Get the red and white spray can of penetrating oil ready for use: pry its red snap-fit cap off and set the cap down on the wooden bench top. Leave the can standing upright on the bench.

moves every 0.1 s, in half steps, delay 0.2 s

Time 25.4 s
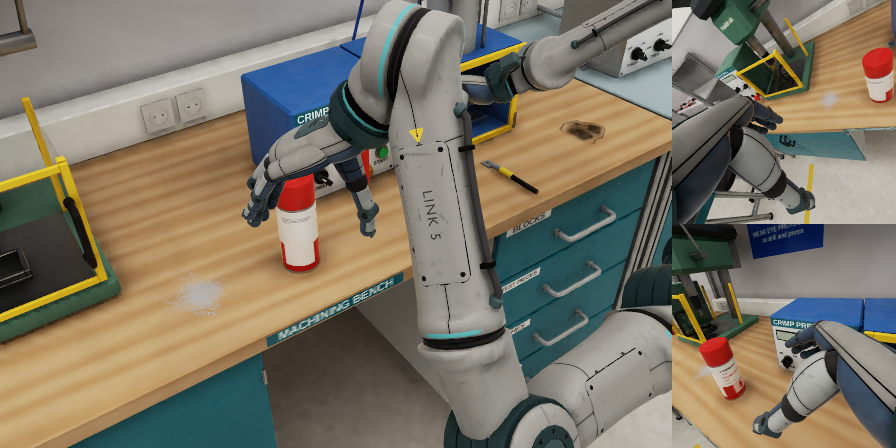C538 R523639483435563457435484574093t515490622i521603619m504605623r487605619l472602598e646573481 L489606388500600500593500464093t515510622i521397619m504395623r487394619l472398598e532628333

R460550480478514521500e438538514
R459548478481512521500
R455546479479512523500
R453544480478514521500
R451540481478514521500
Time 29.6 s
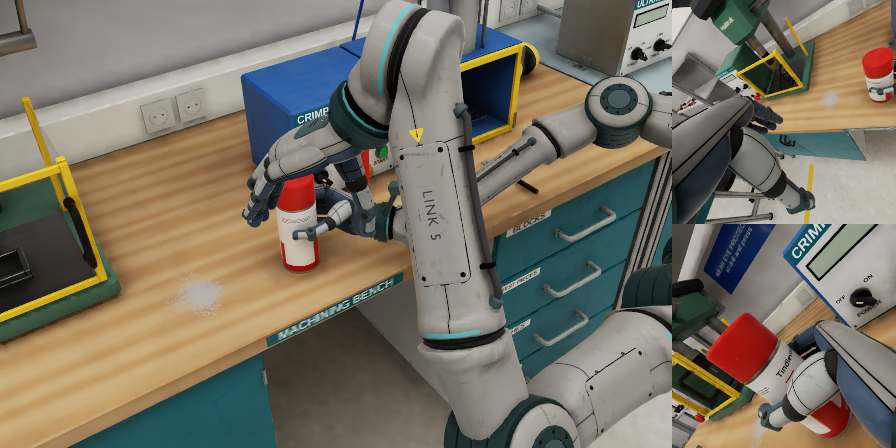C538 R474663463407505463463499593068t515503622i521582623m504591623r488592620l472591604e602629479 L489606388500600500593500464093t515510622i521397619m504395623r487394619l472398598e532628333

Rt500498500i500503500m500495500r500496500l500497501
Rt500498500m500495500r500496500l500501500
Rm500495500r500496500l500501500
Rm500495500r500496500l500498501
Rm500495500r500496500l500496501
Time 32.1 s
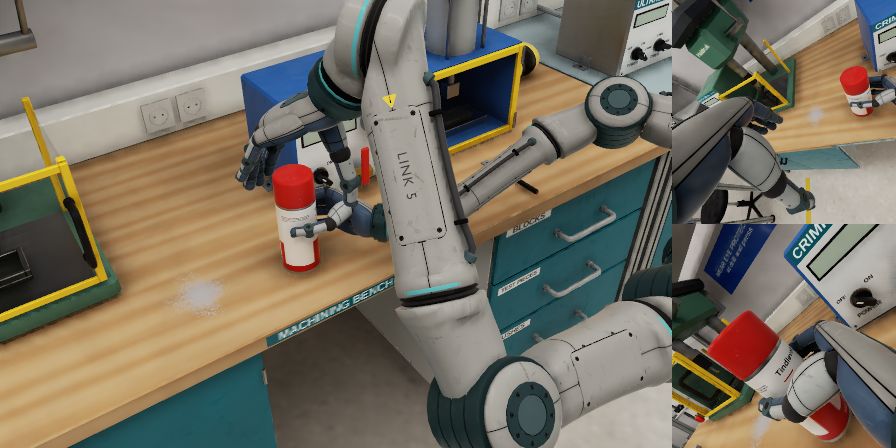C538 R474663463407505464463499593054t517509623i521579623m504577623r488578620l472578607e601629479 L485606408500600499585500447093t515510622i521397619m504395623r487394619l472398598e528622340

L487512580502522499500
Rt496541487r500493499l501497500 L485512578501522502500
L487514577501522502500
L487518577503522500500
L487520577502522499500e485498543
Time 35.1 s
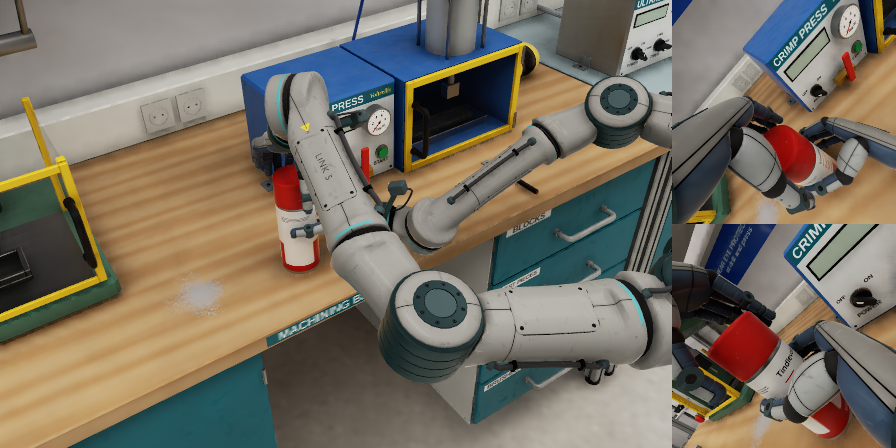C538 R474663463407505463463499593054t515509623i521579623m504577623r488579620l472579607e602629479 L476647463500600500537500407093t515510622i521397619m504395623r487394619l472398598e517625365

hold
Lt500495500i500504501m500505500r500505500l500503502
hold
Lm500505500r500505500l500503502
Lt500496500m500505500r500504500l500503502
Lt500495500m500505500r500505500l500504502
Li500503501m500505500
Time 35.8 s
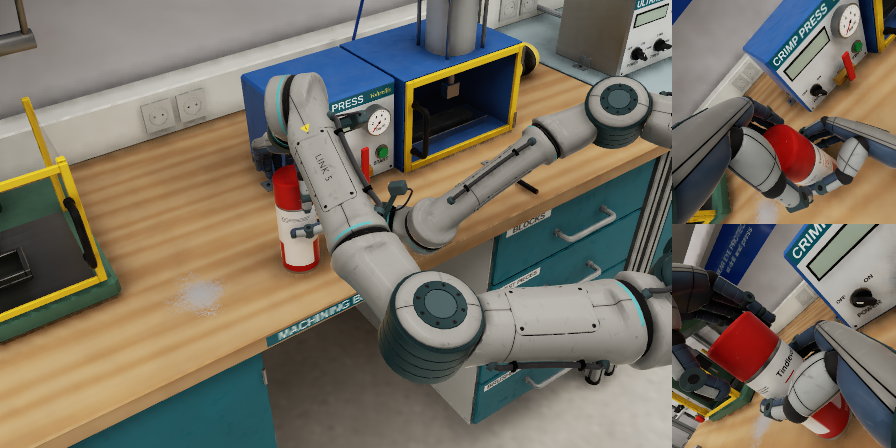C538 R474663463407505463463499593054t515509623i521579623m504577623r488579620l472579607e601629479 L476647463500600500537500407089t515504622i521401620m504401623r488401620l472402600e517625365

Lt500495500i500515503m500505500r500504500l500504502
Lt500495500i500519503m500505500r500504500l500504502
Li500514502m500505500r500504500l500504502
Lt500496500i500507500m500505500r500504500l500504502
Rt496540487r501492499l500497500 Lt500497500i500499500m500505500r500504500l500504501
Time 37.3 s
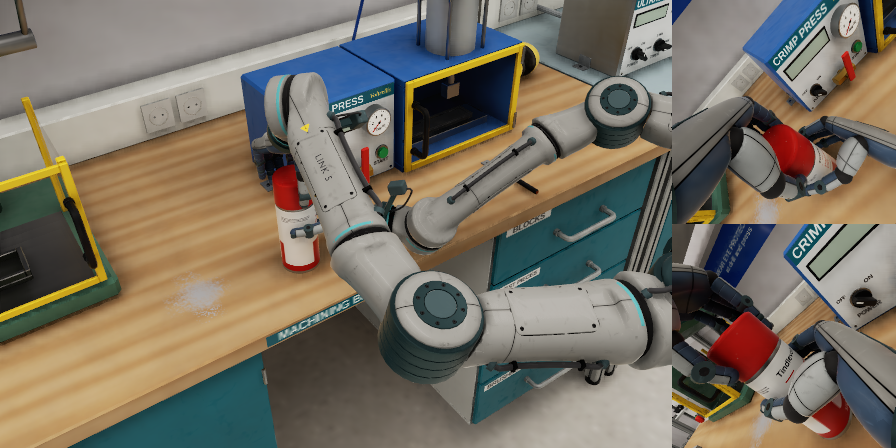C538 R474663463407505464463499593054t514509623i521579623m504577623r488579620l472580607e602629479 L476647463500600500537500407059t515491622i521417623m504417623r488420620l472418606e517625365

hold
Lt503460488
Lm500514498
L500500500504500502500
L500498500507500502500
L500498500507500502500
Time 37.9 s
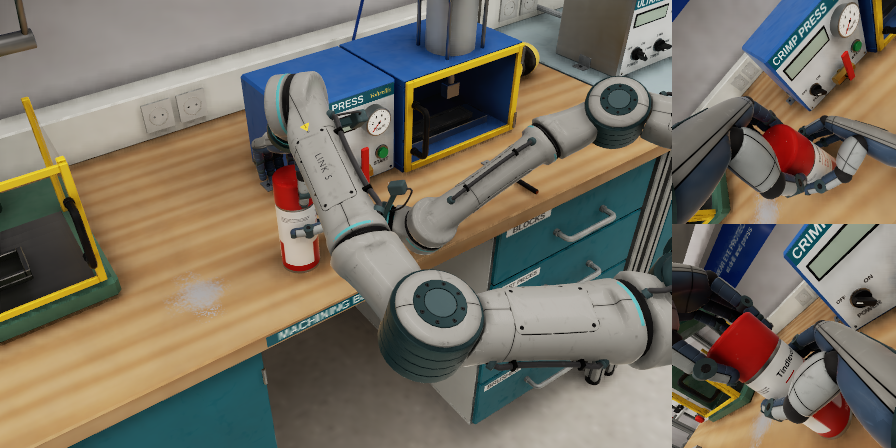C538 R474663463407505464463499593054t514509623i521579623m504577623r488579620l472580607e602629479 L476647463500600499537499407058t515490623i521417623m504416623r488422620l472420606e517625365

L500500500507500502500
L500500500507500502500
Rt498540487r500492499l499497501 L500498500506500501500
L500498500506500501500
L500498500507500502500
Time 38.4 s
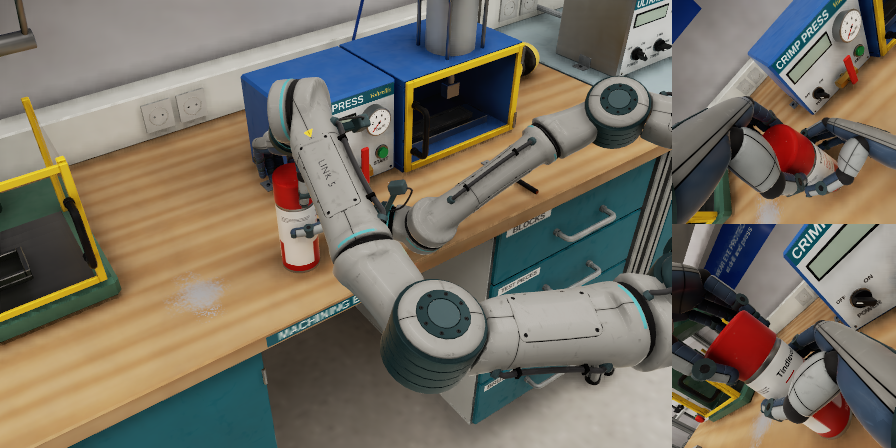C538 R474663463407505463463499593054t514509623i521579623m504577623r488579620l472580607e602629479 L476647463498600505537505407058t516490623i521416623m503416623r488422620l472420606e518625362

L500496497505500504500
L500496497504500502500
L500496497506500501500t501462488i499524498m502515497
L500498497506500501500
L500498497505500504500
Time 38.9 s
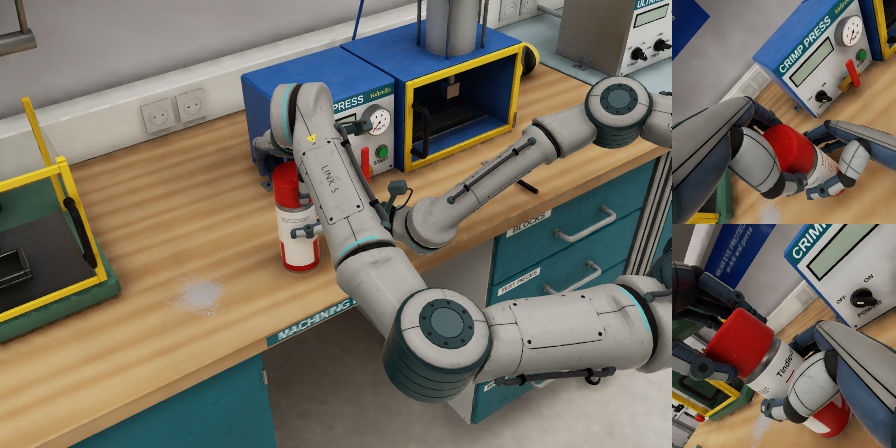C538 R474663463407505463463499593054t514509623i521579623m504577623r488579620l471580607e602629479 L476646463496600509537510407058t516489623i521416623m503416623r488422620l472420606e518626360

L502496499505500504500
L502496499506500501500
L499496498506500501500
Lr500506499
hold
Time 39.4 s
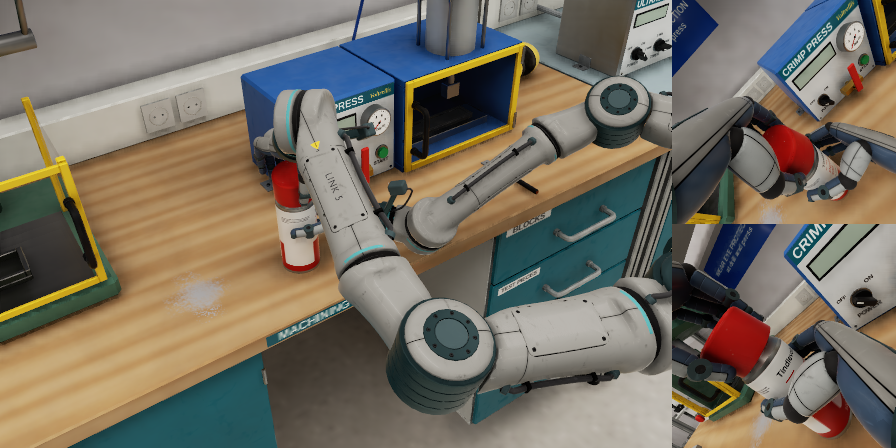C538 R474663463407505463463499593054t514509623i521579623m504577623r488579620l471580607e602629479 L477645463495599514536515408058t515489623i521416623m504416623r488421620l472420606e519627357

hold
L500492503496500498500t502462488r500503500
L500482503490500497500
L499474506489500496500
L499468506489500496500e493488535
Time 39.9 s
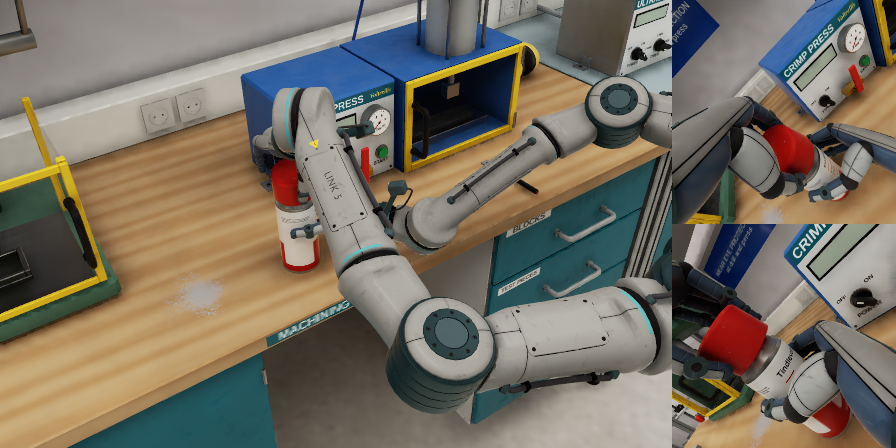C538 R474663463407505463463499593054t514509623i521579623m504577623r488579620l471580607e602629479 L476644463495599513536514408058t515489623i521417623m504416623r487423619l472420606e519627357

L498462504488500497500r501502500
L498462501488500497500
Rt499540487m501483496l500496501 L496462501490500497500
L492466496493500498500
L484472485496500498500
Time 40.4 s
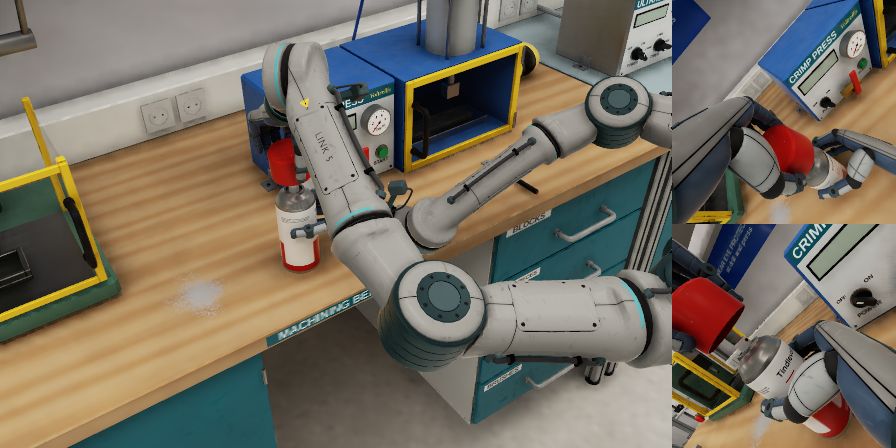C538 R474663463407505463463499593054t514509623i521579623m504577623r488579620l471580607e602629479 L476634463499600503537503407058t515489623i521416623m504416623r488422620l472420606e518622366

L473480473
L463490460
L457500452
L452512448
L454524452
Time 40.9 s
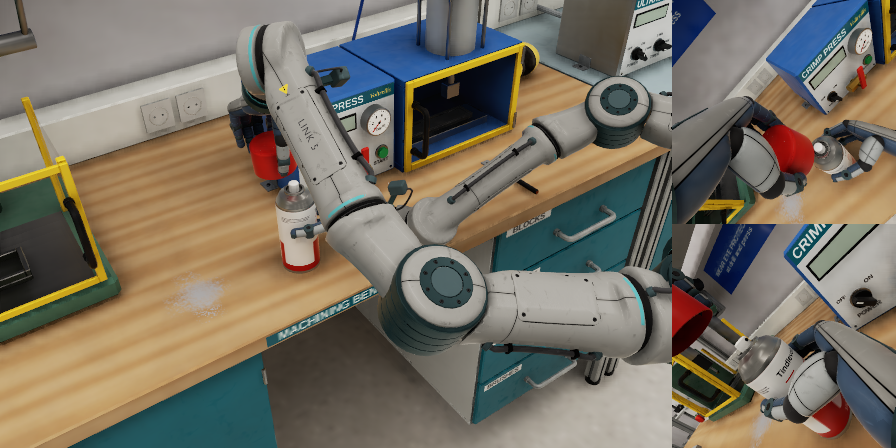C538 R474663463407505463463499593055t515509623i521579623m504577624r488579620l471580607e602629479 L468629455500600500537500407058t515489623i521416623m504416623r488422620l472420606e518619367

L458538456e499524481
L465550463
L473562473
L481568481
Rt500540487 L490574487
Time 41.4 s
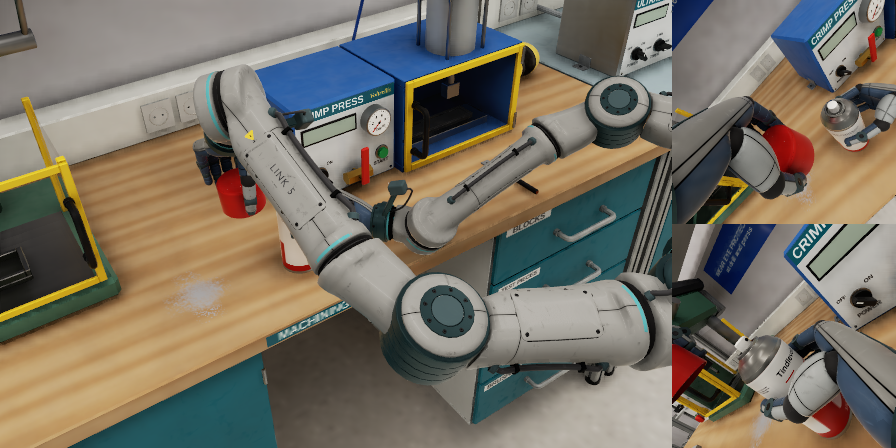C538 R474663463407505463463499593055t515509623i521579623m504577624r488579620l471580607e602629479 L459638445500600500537500407058t515489623i521417623m504416623r488422620l472420606e518623363

L494578492
L496578495
L499576498
L502572499
L501568502
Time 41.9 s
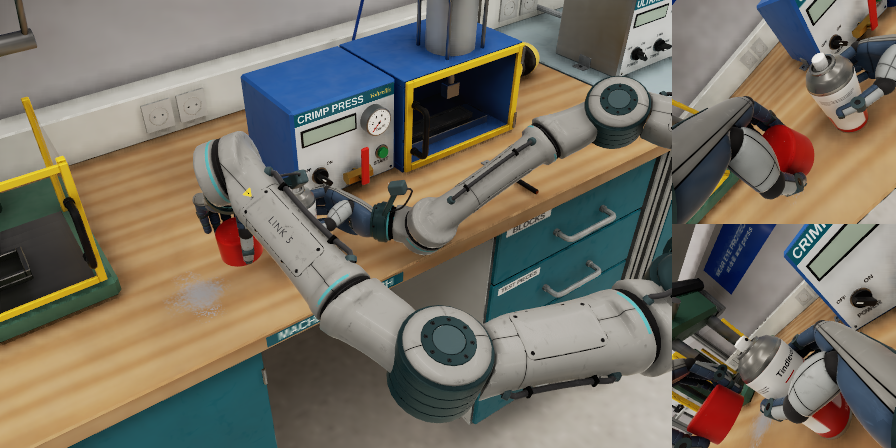C538 R474663463407505463463499593055t515509623i521579623m504577624r488579620l472580607e602629479 L456659442500600500537500407058t515489623i521417623m504416623r488422620l472420606e519629357

L500556500
L500546500
L500534500
L500524500
L500510500
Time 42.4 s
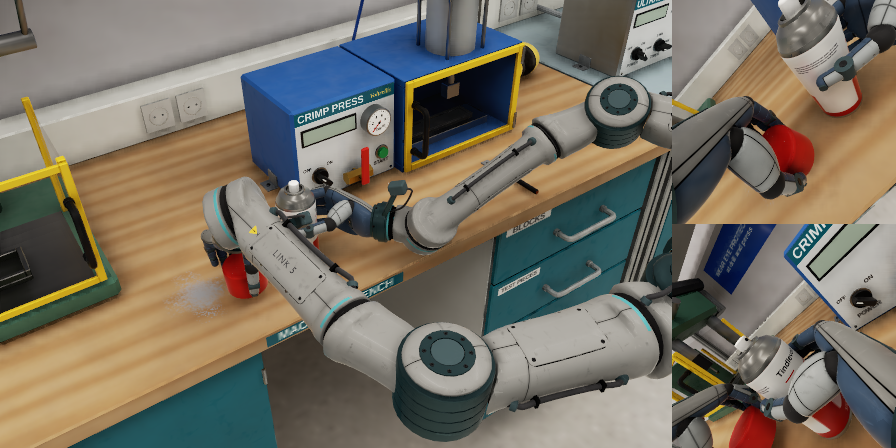C538 R474663463407505463463499593055t515509623i521579623m504577624r488579620l472580607e602629479 L456675442500600500537500407058t515489623i521417623m504416623r488422620l472420606e520633354

hold
hold
L500508500
L500514500
L500514500
Re501500502 L500512500e500510500
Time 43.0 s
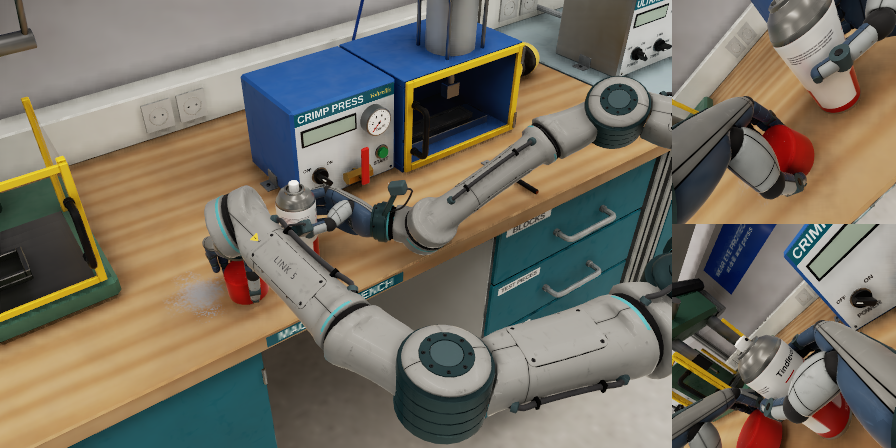C538 R474663463407505463463499593055t515509623i521579623m504577624r488579620l472580607e602629479 L456677442500600500537500407058t515489623i521417623m504416623r488422620l472420606e520633354

L500510500
Rt501540487l501496501 L500508500
hold
hold
hold
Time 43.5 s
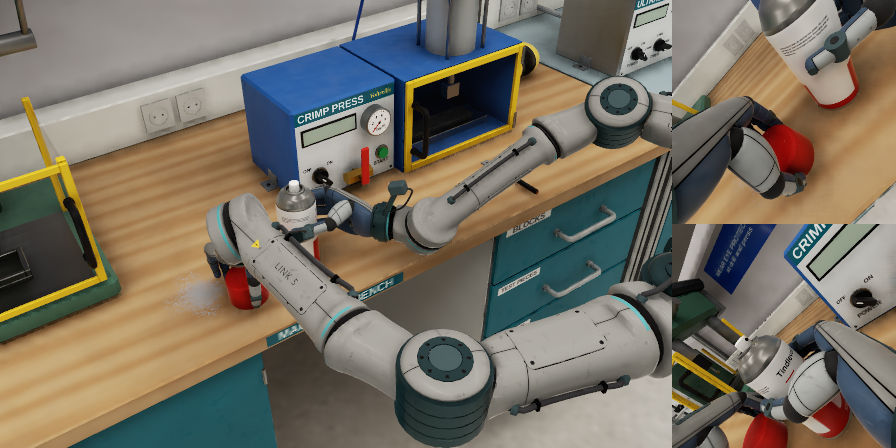C538 R474663463407505463463499593055t515509623i521579623m504577624r488579620l472580607e602629480 L456679442500600500537500407058t515489623i521416623m504416623r488422620l472420606e520634354

Rt499521496i500489499m500491498r500496500l500498500 Lt501479496i499512500m500508499r500501500
Rt499500500i500499500m500501500r500501500l500501500 Lt499500500i500499500m500499500r500499500
Rt500498500i500502500m500502500r500502500l500502500 Lt500502500i500498500m500498500r500498500l500498500
Rt500496500i500504500m500504500r500504500l500504499 Lt500504500i500496500m500496500r500496500l500496499
Rt500493498i500507500m500513499r500510500l500510497 Lt500511499i500491499m500490500r500487500l501488496
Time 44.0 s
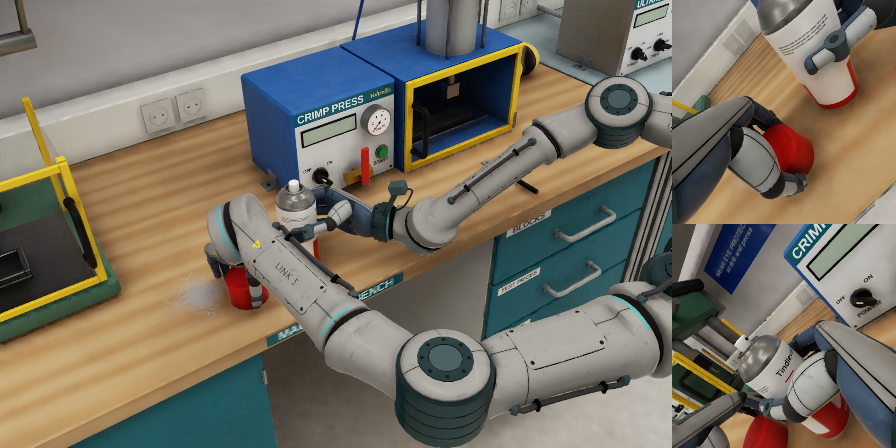C538 R474663463407505463463499593059t515506624i521581623m504579624r488581620l472581607e602629479 L456680442500600500537500407062t515491623i522414623m504414623r487421620l472420606e520635354

Rt500483497i500520497m500523499r500520500l500514495 Lt500522498i500481495m500482500r500473499l501481493
Rt500483498i500520496m500522499r500522499l500516493 Lt500519498r500479500
Rt500490499r500515499 Lt500510499i500491497r500489500l499489495
Rt500498500l500507496 Lt500501500r500497500
Lt500498501r500498499l499498499
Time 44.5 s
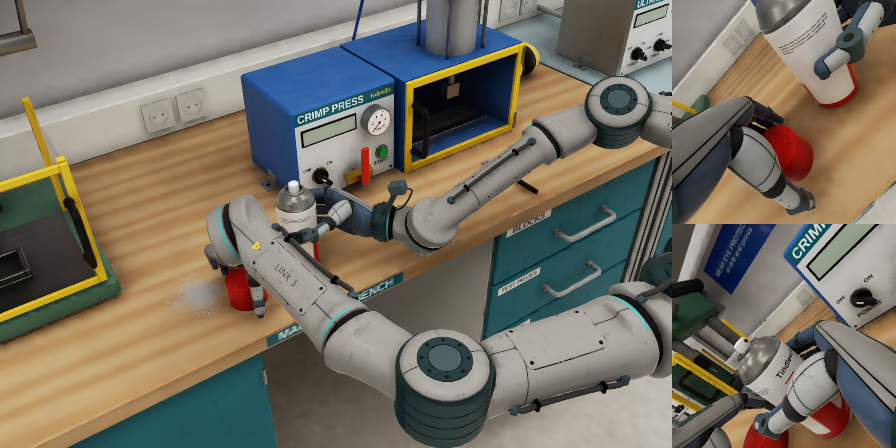C538 R474663463407505463463499593093t515490621i521601620m504602623r487602620l472597601e602629480 L456680442500600500537500407093t515512621i522396619m504397623r487397620l473401600e520635354

Lr500498499
Lt500499500
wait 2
R508500504 L500492500
R518498507 L500480500
R528496511 L500468500
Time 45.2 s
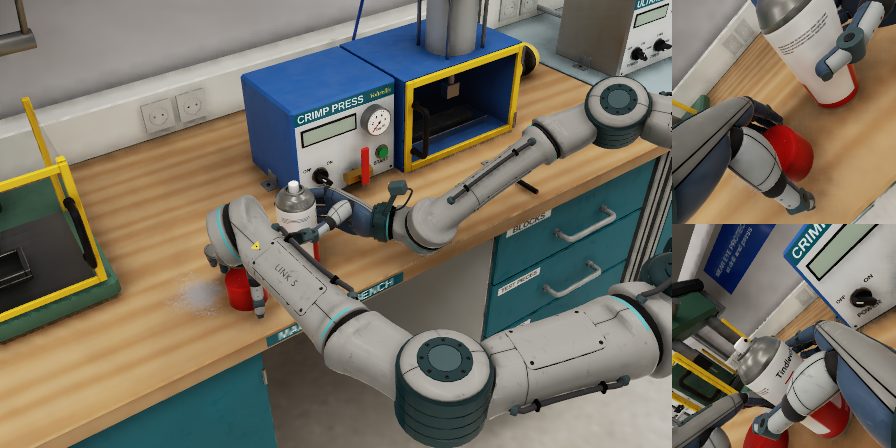C538 R474663463407505463463500593093t515490622i521604619m504605623r487606619l472602598e602629480 L456680442500600500537500407093t515510622i522396619m504395623r487394619l472398598e520634354

R537496513 L500460500
R546498518 L502450499
R553496521 L503442498
R558496522 L502438496
R560494520 L502436493
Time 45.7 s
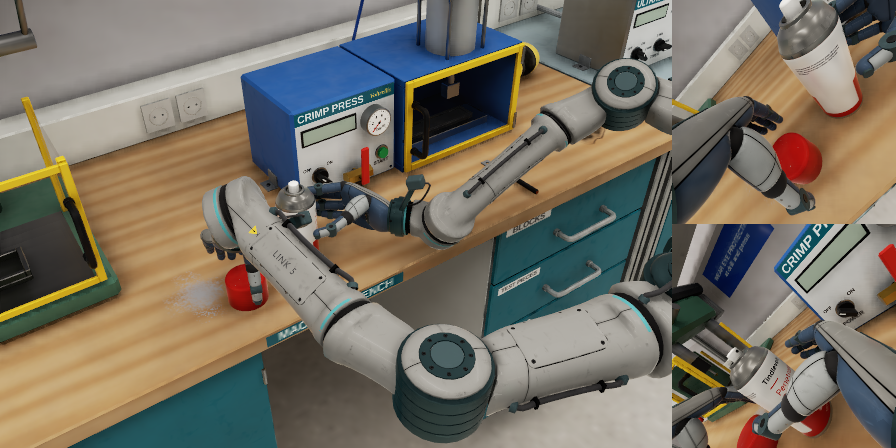C538 R482662466407505464464499593093t515490622i521604619m504605623r487606619l472602598e606624486 L456671442500600500537500407093t515510622i522396619m504395623r487394619l472398598e520633354

R557492520 L504438489
R557490520 L505440484
R557488517 L505444476
R556484516 L509448471
R555480514 L514452465
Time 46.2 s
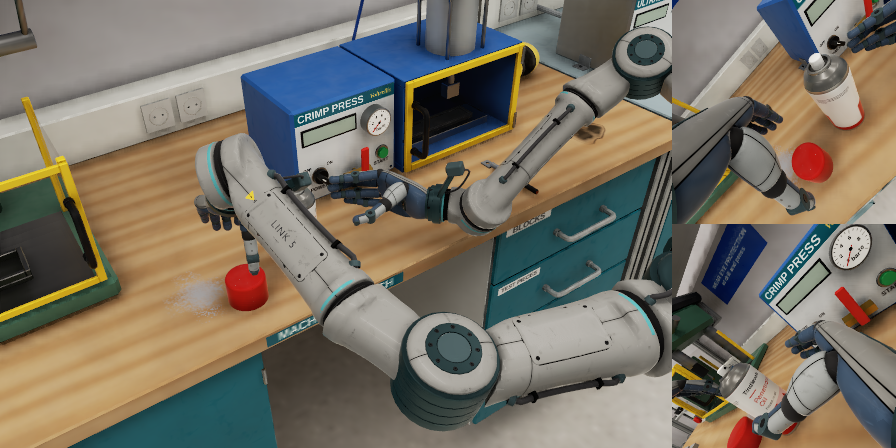C538 R498660472407505464464500593093t515490622i521604619m504605623r487606619l472602598e616616496 L458654439500600500537500407093t515510622i522396619m504395623r487394619l472398598e520629354

R556476511 L516456458
R553472508 L517464453
R549468506 L516470451
R542468506 L514476455
R534474505 L513482463
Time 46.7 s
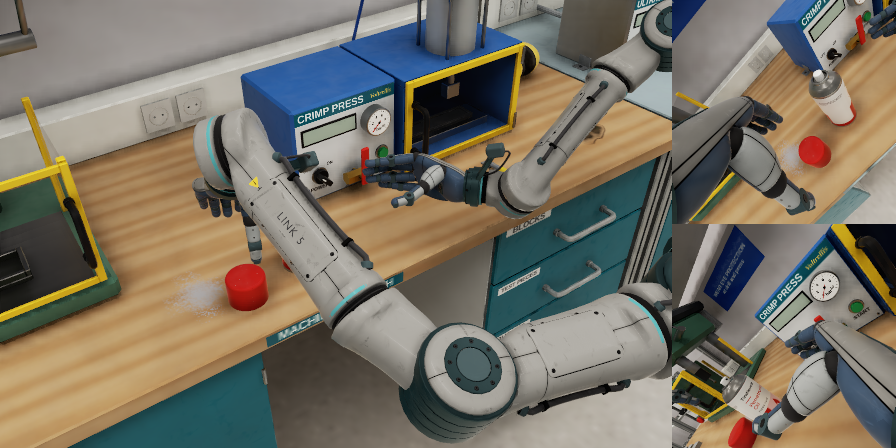C538 R513655476407505464464500593093t515490622i521604619m504605623r487606619l472602598e628607503 L461642429500600500537501407093t515510622i522396619m504395623r487394619l472398598e522627348

R524480502 L510488473
R517484500 L507494480
L504498489
hold
hold
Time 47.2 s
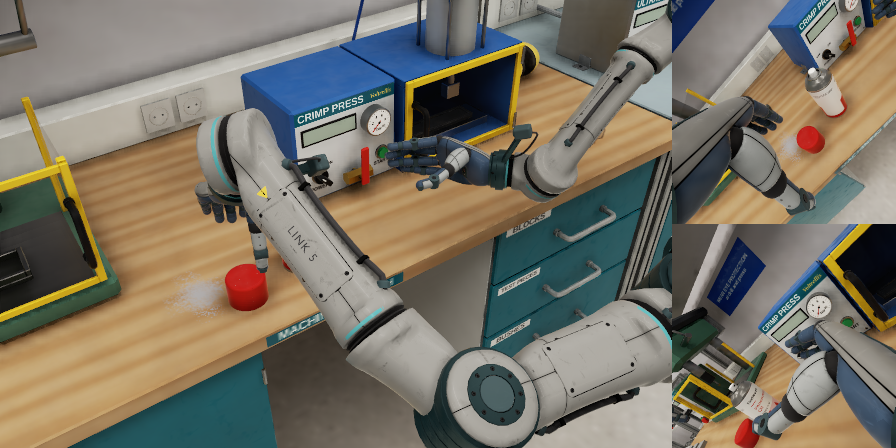C538 R522648476407505464463499593093t515490622i521604619m504605623r487606619l472602598e637601505 L465637420500600500537500407093t515510622i522396619m504395623r487394619l472398598e526628342

L498500501
hold
hold
hold
hold
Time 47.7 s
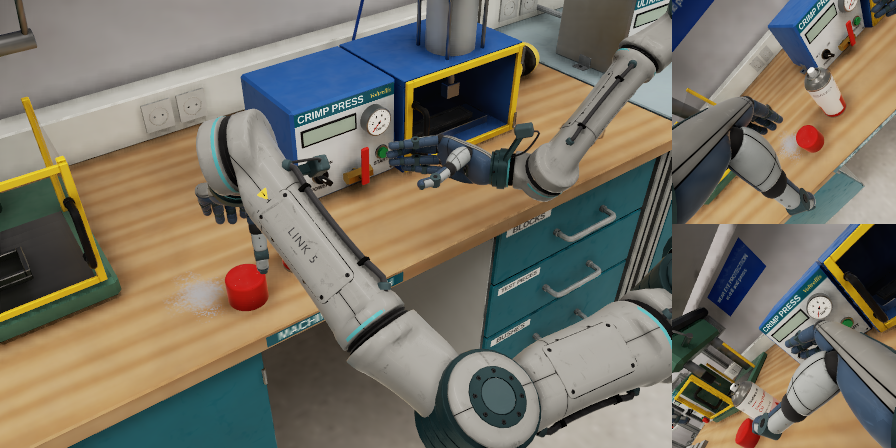C538 R522648476407505463463499593093t515490622i521604619m504605623r487606619l472602598e636601505 L465637420500600500537500407093t515510622i522396619m504395623r487394619l472398598e526628342

hold
hold
hold
hold
hold
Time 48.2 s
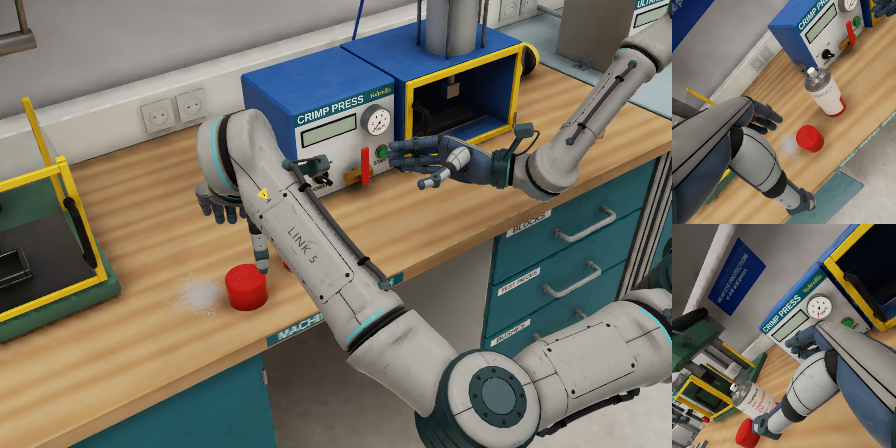C538 R522648476407505463463499593093t515490622i521604619m504605623r487606619l472602598e636601505 L464637420500600500537500407093t515510622i522396619m504395623r487394619l472398598e526628342

done
